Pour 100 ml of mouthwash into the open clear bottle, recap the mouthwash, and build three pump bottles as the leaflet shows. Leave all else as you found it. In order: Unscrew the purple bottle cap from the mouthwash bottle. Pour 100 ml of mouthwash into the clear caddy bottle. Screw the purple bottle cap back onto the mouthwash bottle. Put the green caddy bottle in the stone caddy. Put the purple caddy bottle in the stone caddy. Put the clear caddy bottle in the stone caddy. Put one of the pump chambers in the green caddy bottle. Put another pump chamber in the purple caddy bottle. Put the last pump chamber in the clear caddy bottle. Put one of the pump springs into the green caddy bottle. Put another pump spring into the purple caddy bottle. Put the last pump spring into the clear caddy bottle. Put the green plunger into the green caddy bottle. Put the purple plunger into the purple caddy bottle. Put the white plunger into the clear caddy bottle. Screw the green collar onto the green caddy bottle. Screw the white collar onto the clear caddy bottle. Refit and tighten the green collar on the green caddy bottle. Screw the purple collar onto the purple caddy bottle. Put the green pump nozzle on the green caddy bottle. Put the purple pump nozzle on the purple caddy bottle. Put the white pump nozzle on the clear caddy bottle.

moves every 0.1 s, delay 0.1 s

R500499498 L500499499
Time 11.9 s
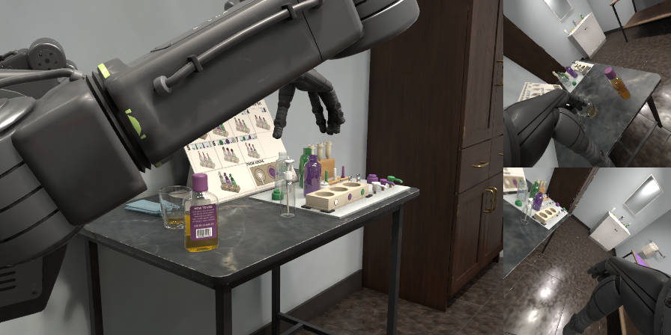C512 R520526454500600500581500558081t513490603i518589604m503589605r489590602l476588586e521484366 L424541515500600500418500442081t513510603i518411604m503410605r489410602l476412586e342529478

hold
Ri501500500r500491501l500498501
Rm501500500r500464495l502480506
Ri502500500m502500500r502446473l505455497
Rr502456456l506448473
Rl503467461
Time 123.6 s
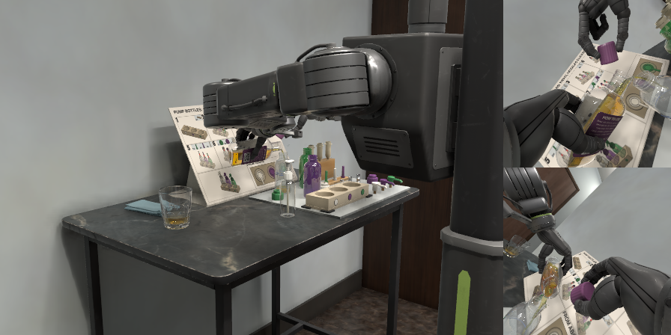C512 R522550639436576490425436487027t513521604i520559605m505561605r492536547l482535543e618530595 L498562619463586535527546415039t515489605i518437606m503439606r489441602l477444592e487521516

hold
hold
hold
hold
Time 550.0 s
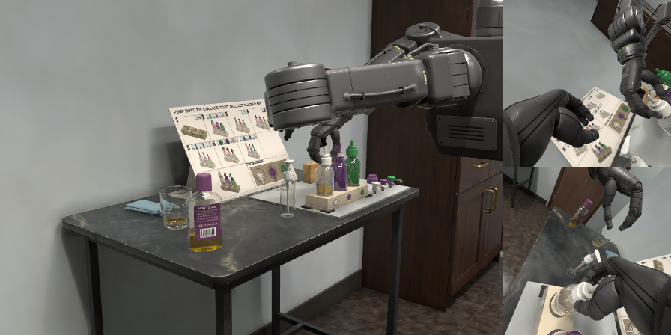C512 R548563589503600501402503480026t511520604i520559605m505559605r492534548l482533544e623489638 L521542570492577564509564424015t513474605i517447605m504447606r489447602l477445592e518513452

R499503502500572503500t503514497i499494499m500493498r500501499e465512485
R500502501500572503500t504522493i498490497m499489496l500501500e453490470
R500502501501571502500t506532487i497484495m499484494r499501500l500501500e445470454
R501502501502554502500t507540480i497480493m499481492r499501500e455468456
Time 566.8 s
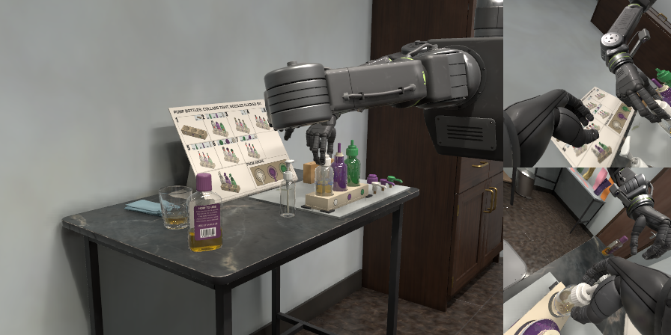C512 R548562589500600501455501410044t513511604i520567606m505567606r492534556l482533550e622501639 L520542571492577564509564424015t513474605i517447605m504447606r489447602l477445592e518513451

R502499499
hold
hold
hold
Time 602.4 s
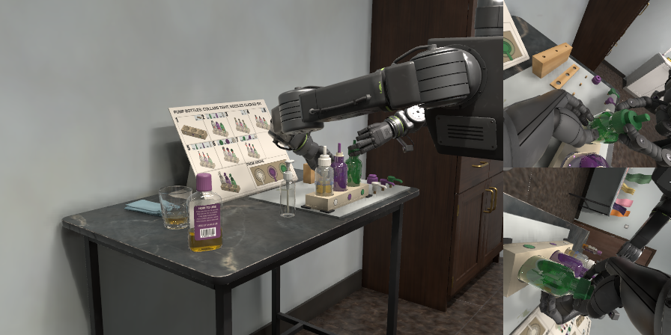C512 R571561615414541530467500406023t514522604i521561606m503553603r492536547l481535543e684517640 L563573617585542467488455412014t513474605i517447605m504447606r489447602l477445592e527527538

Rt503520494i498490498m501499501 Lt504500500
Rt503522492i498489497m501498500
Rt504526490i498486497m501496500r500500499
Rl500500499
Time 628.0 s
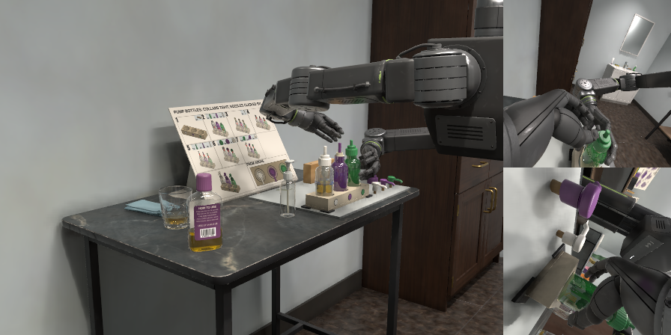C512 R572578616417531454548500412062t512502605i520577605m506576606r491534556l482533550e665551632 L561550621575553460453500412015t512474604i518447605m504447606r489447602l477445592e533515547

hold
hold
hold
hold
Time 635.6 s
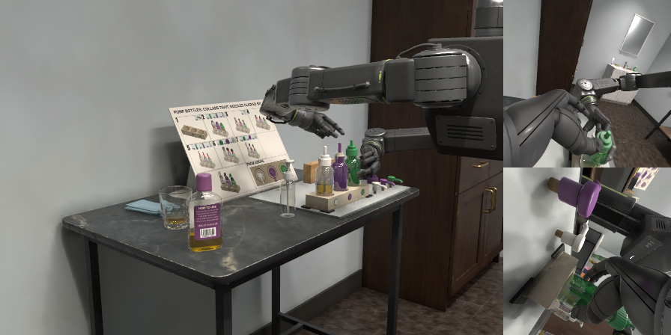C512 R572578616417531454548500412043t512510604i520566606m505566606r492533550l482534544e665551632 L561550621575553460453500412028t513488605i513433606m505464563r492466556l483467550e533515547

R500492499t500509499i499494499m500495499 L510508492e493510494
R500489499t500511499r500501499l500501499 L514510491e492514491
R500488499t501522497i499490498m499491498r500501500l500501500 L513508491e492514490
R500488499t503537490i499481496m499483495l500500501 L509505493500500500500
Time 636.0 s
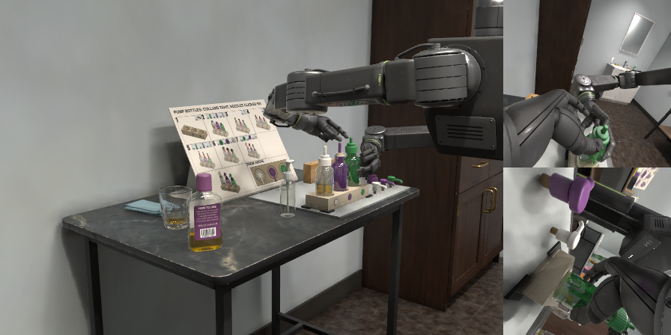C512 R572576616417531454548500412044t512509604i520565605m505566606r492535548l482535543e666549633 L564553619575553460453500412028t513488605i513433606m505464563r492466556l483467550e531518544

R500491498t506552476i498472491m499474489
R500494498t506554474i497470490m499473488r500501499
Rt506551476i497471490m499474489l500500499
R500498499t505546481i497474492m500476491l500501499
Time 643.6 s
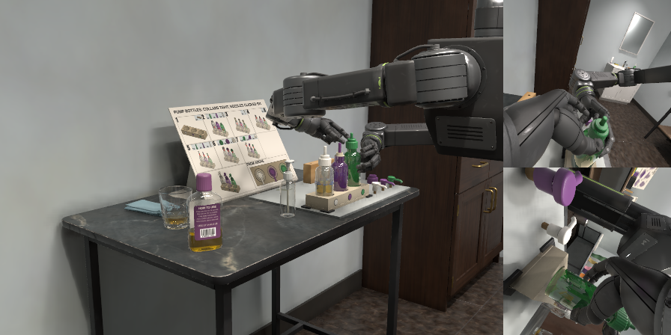C512 R572573616417531454548500412044t512509604i520565606m506565606r492536547l481535543e666549633 L565554618575553460453500412028t513488605i513433606m505464563r492466556l483467550e529519543

Rt505550479i498473492m499476490
Rt506552476i497472490m498474489l501500500
Rt505548479i497473491m498475490r500501499l500501499
Rt505543484i497476493m498478492
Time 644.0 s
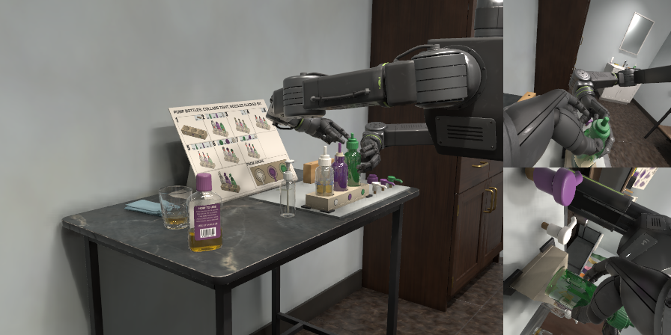C512 R572573616417531454548500412042t511511604i519565605m505565605r492536548l482535544e666549633 L565554618575553460453500412028t513488605i513433606m505464563r492466556l483467550e529519543

Rt504536489i499480495m500482494r500501498l500501499
Rt503528494i499484497m500486496
Rt502519497i500489498m500490498l500500499
Rt502514498i500491499m500493498
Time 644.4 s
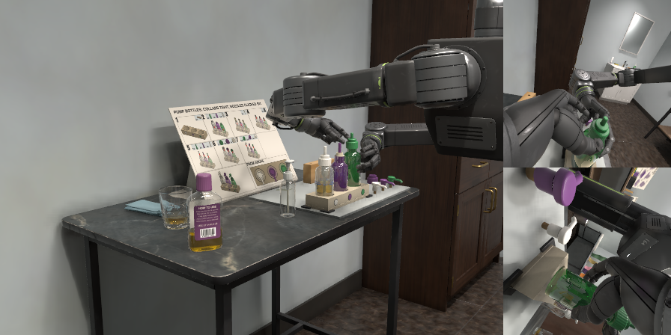C512 R572573616417531454548500412043t512509605i520565606m506565606r492537547l482535543e666549633 L565554618575553460453500412028t513488605i513433606m505464563r492466556l483467550e529519543

Rt501511499i499493499m499494499
Rm499495499
Rt501518498i499491499m499493499r500499501l500500501
Rt502531493i499485497m499486496r500499502l501499502
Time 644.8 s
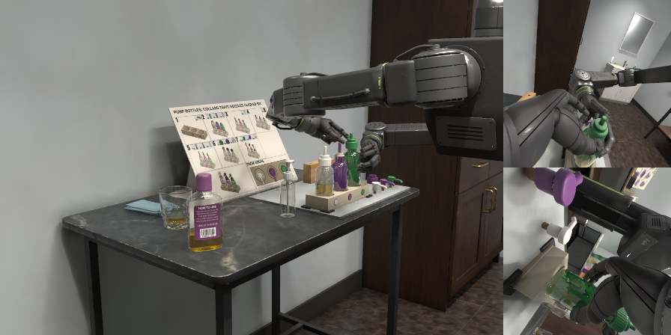C512 R572573616417531454548500412044t513508604i520565606m506565606r492536547l482535542e666549633 L565554618575553460453500412028t513488605i513433606m505464563r492466556l483467550e529519543

Rt504547483i498476493m499478492
Rt506552476i497472491m499474489
Rt505549479i497473492m499476490r500501499l500501499
Rt505545483i498475493m499478492
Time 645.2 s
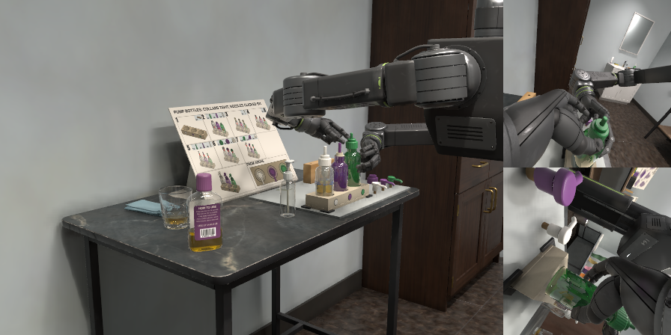C512 R572573616417531454548500412042t512510604i518565606m506565606r492536548l482534544e666549633 L565554618575553460453500412028t513488605i513433606m505464563r492466556l483467550e529519543

Rt504538488i500479495m499481494
Rt503532492i500482496m500484495r499500499
Rt501523496i499487498m500489497 L502501497
Rt501517498i499490499m500492498 L505504494
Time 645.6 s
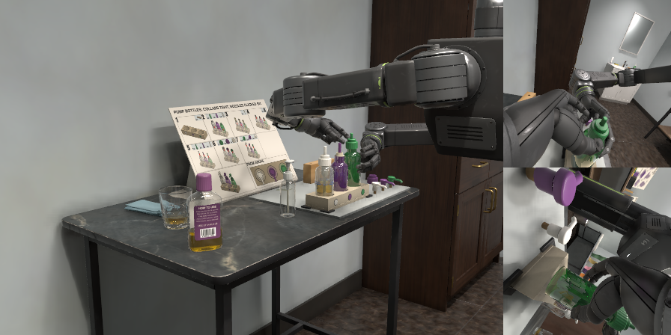C512 R572573616417531454548500412043t512509605i520565606m506565606r491536547l482535543e666549633 L565554618575553460453500412028t513488605i513433606m505464563r492466556l483467550e529519543

Rt500514499i499492499m499494499 L508507491
Rt500511499i500494499m499495499 L509508490e495510492
Rt500512499 L509507491e497513494
Rt501522496i499489498m500491497r500500501l500499501 Le499510496
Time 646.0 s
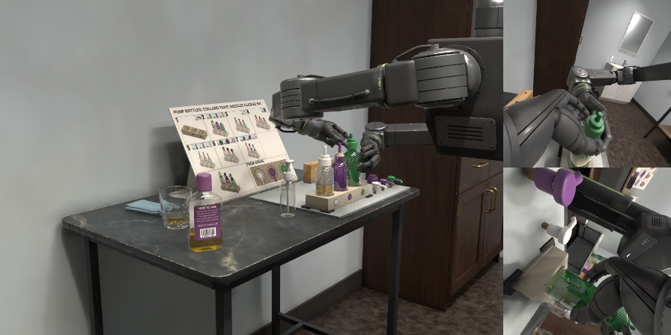C512 R572573616417531454548500412044t512508605i520565606m505565606r491536547l482535543e666549633 L568557616575553460453500412028t513488605i513433606m505464563r492466556l483467550e528521540

Rt503536490i498482496m500484495r500499502 L503502496
Rt506551478i497473492m499475490
Rt506553475i497471490m498473489r501500500
Rt505549478i498472491m498475490r500501499l500501499
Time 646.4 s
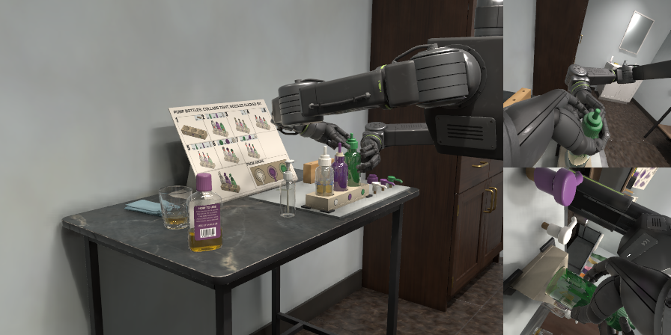C512 R572573616417531454548500412042t513511605i518565606m505565605r491535549l481534544e666549633 L569557615575553460453500412028t513488605i513433606m505464563r492466556l483467550e527523539

Rt504544483i500475493m500478492
Rt503536489i501480495m502482494r500501498 Lt500499500i500501500
Rt502528493i499484497m501486496l500500499 Lt500493500i500507500
Rt501519497i499489498m500491498 Lt500488500i500512500
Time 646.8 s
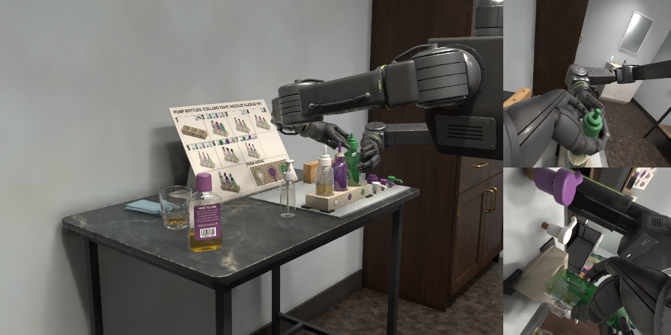C512 R572573616417531454548500412043t512510605i520565606m506565605r492537547l481535543e666549633 L569557615575553460453500412025t513487605i513435606m505464563r492466556l483467550e527523539

Rt500514499i499492499m500494499 Lt500488500i500512500
Rt500511499i500493499m500495499l501500500 Lt501493498i501508498m500500499r500500499l500500499
Rt500509499i499494499m500496499r500500501l501500501 Lt503475491i504526490m500500498r500500498l500500498
Rt501514498i499493499m500494498r500499502 Lt506458477i508542475m500500497r500500497
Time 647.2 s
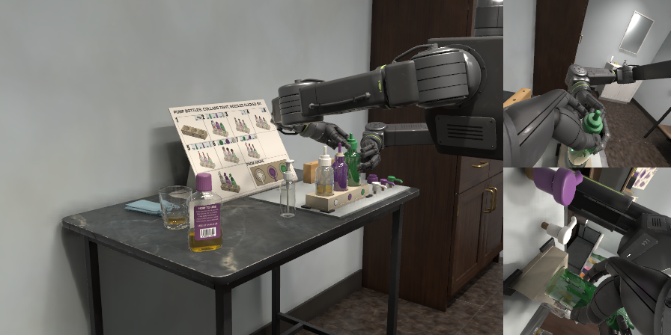C512 R572573615417531454548500412044t512509605i520565606m506566606r492537547l482535542e666549633 L569557615575553460453500412016t513480604i514440606m505464562r492466555l482467549e527523539

Rt502526495i499486497m500488496l501499502 Lt507453469i508546467l500500498
Rt504542487i498478495m499480493r500499502 Lt507454470m500500497r500500498l501500498
Rt507556472i497469489m498472488r499500500 Lt507454469i510549464r500500498
Rl500501499 Lt507459473i511553464m500500497r500500498l501500498
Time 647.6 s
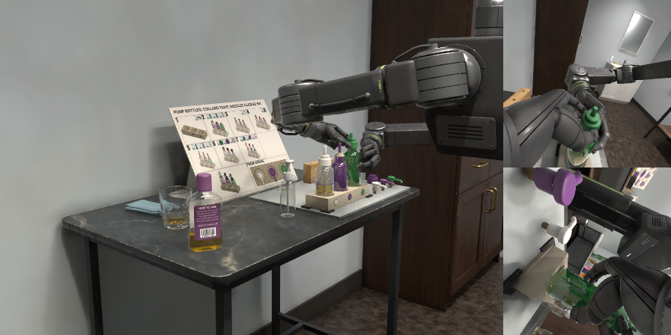C512 R572573616417531454548500412042t513509605i517564605m504564605r492535549l482534544e666549633 L569558615575553460453500412011t514472602i512434604m505464558r492466552l483467547e527523539

Rt505553475i500472491m500475490r500501498 Lt506462476i512555464r500500498l500500498
Rt505549480i505475493m504478492
Rt503542486i505479495m505482494 Lt505466478i513559464m500500497r500500498l500500498
Rt500534491i503483497m503486496l500500499
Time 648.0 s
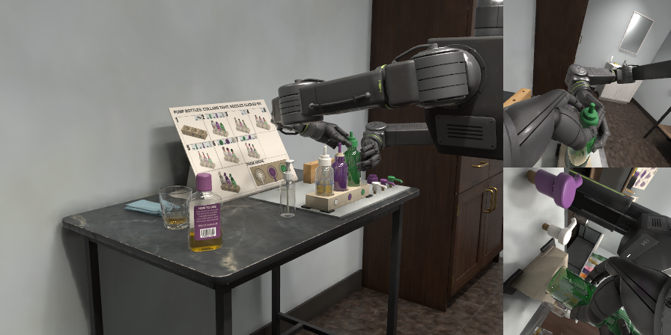C512 R573573616417531454548500412042t513509605i518564605m504563605r492536547l482535543e666549633 L569557615575553460453500412009t514469601i511431603m505464556r492467550l482467545e527523539

Rt498526495i501488498m502491498r500500499
Rt496518497i501492499m501495499 Lt504465477m500499498r500499498l500499499
Rt496514498i500494499m501497499
Rt496512499i500495500m500498500
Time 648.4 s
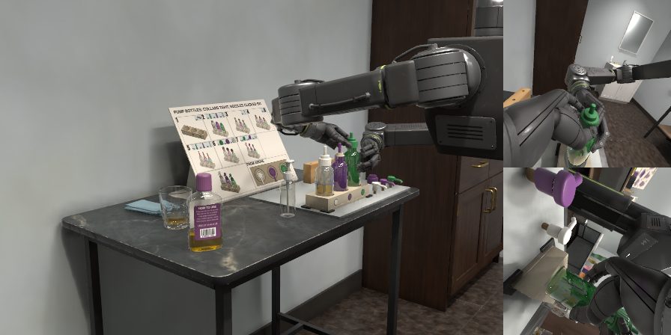C512 R572573616417531454548499412044t513507605i519564606m506564605r492536546l482535542e666549633 L569558615575553460453500412010t513470602i511432603m505463553r492466548l482466544e527523539

Rt496514499m500497500r500500501l500500501
Rt497525496i500490499m500493499r500499502l501499502
Rt500539490i499483496m500485496 Li513558464r499499499l500499499
Rt503553477i498474491m499477491
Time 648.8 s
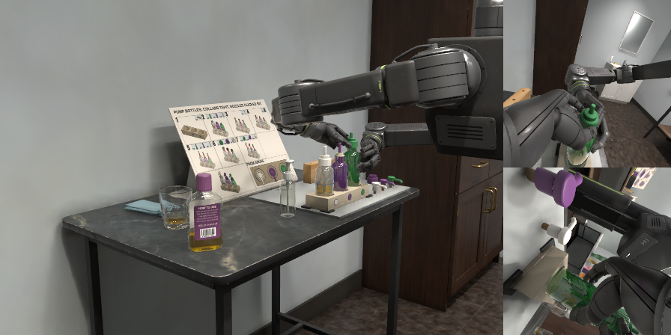C512 R572573616417531454548499412043t513508605i520564606m506564605r492535548l482534544e666549633 L569558615575553460453500412010t513470602i511432603m505463553r492466548l482466543e527523539

Rt504553476i498473491
Rt503549480i498476492m498479492r500501499l500501499
Rt501544485i498479494m499482494
Rt499536490i498483496m499486496
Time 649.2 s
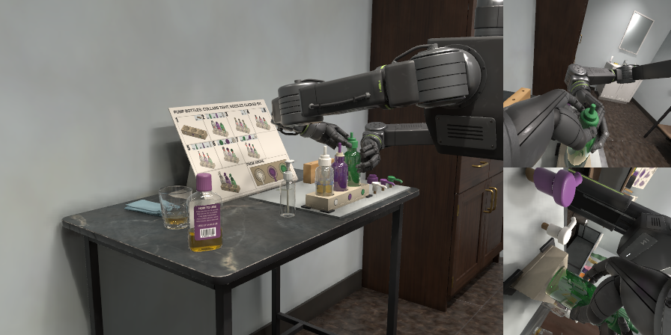C512 R572573616417531454548499412042t513509605i520564606m505563605r492536548l482535543e666549633 L569558615575553460453500412010t513470602i511432603m505463553r491465547l482465542e527523539

Rt498527494i499488497m500490497r499500499
Rt497520497i500491499m500494499
Rt497516498i500494499m500496499
Rt496513498i500495499m500497499
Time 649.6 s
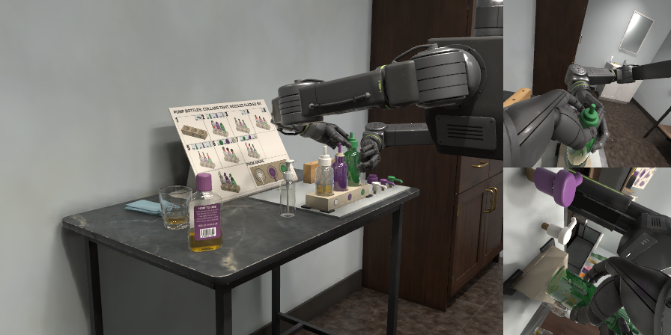C512 R572573616417531454548499412044t512507605i520564606m506564605r491536547l482535543e666549633 L569558615575553460453500412010t513470602i511432603m505463553r491465547l482465542e527523539

Rt497511499m500498499 Lt504465477i512558463r500499500
Rt498519498i500493499m500495499r500500501l500499501
R500499497501503500500t500534492i499486497m500488497r500499502
R500499497501506500500t503550481i498476494m499480493
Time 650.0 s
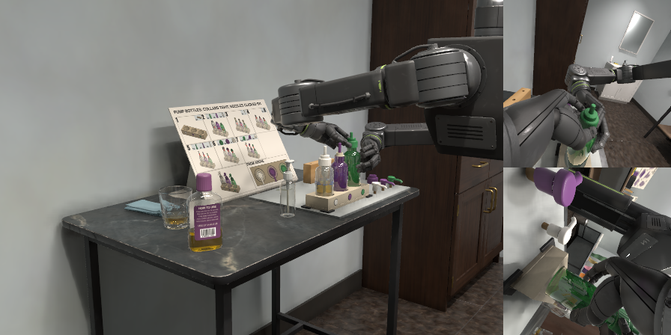C512 R572573616416531455547499412044t512508604i520564605m506564605r491536548l482534544e666549633 L569558615575553460453500412010t513470602i512432603m505463553r491464547l482465542e527523539

R501499496501511500500t506557472i497471490m498475489r501500500
R501499495501515500500t505555474i498472491m498476490r500501499l500501499
R501499494500518500500t504549480i499475493m499479492
R501498493500520500500t503542486i500479495m501483495r500501499e527502490
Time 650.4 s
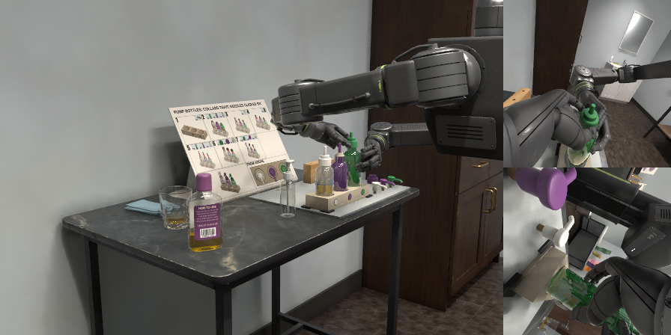C512 R572573616411532467534500406042t512509605i520564605m504563605r491536548l481535543e672548632 L569557615575553460453500412010t512470602i513432603m505463553r491464547l482465542e527523539

R500499493500522500500t501535491i499484497m501487497r500501499e528503488
R500499493501521500500t500526495i499489498m501492498r500501498l500500499e525503488
R500499495501515500500t499519497i500493499m500495499r500500499e517502491
R500499496t498515498i500494499m500497499
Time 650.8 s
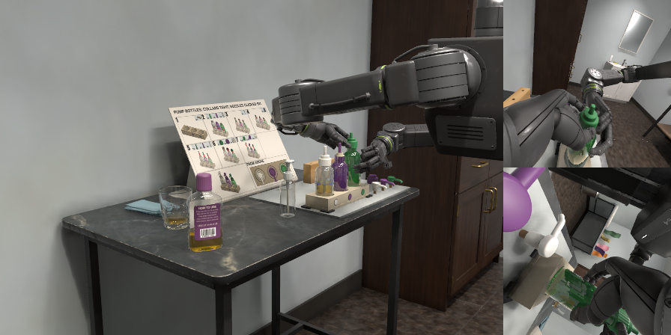C512 R572573615406532487514500401044t512507605i520564605m506563605r492537546l481535542e681549629 L569557615574553459452499412010t511470602i512432603m505463553r491464547l482465542e527523539

R500499497500504500500t498513499i500495500m500498500l501500500
Rt498512499i500496499r500500501l501500501
Rt499523497i499493499m500495499r500499502l501499502
Rt502539490i498485497m499488497
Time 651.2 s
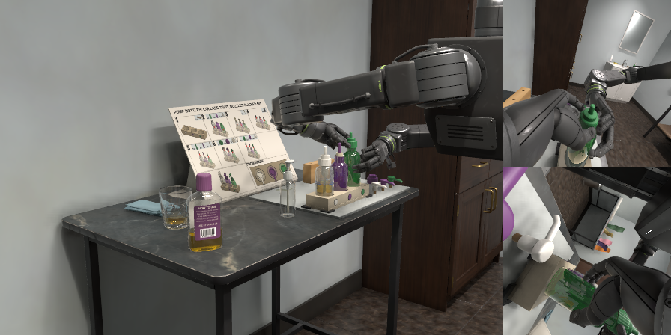C512 R572573615406533490510499401044t512506604i520563605m506563605r492536547l482535543e682549628 L568557615575553460453499412010t511470602i512432603m505463553r491464547l482465542e527523539

Rt505555477i497476493m499479492
Rt507558472i497473491m499476490
Rt505553477i498475492m499478491r500500499l500501499
Rt504547482i499478493m498481493r500501499
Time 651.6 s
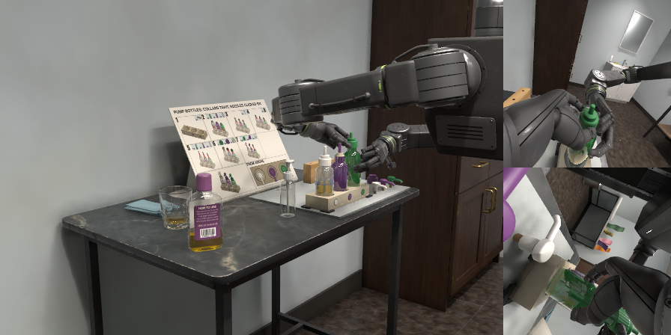C512 R572573615406533490510499401042t512508605i518563605m507563605r492536548l482534544e682549628 L569557615574553460453499412010t511470602i513432603m505463553r491464547l482465542e527523539

Rt503540487i500482495m498485495
Rt501532492i500486497m498489497r500501499
Rt501524496i500491499m499493499
Rt500519497i500494499m499496499
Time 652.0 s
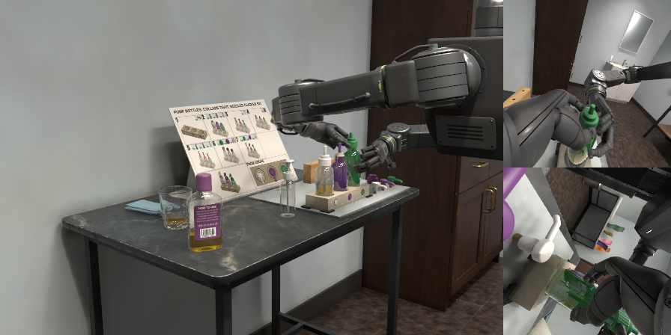C512 R572573615406533490510499401043t512507604i520563605m506563605r492537547l482535543e682549628 L568557615574553460453499412010t511470602i513432603m505463553r491464547l482465542e527523539

Rt500515498i500495499m500497499
Rt499513499i500496499m500498499
Rt500514499r500499501
Rt501525497i499492499m500494499l500499501
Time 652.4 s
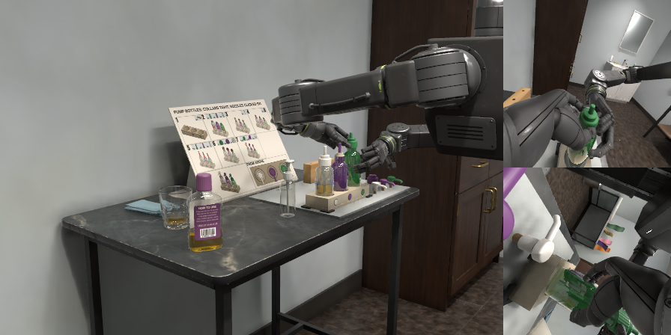C512 R572573615406533490510499401045t512506604i520563605m506563605r492536547l482535543e682549628 L568557615575553460453499412010t511470602i512432603m505463553r491464547l482465542e527523539

Rt503540490i498484497m499487497r500499502
Rt506554477i497475493m499478492r500500501
Rt507556473i497473491m499477490
Rt505552478i498475492m499479492r500500499l501501499
